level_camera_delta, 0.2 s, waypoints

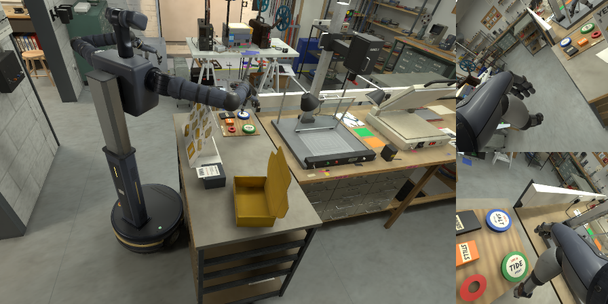R 197 837 1486, -1 100 0, 64 1 77, 96, tips 15 -20 119, 21 113 119, 4 115 121, -13 115 117, -28 112 96. L -450 660 1712, 16 99 6, -93 17 -32, 44, tips 15 -17 124, 21 -76 125, 4 -76 125, -13 -76 121, -28 -79 110. Base. Camera 1860, 5 63 77, 100 -8 0

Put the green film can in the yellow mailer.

R515524494501502499500t500500500i500499500m500500500r500500500l500501499 L501500499500501500499t500500500i500500500m500499500r500500500l500500500 B500500500
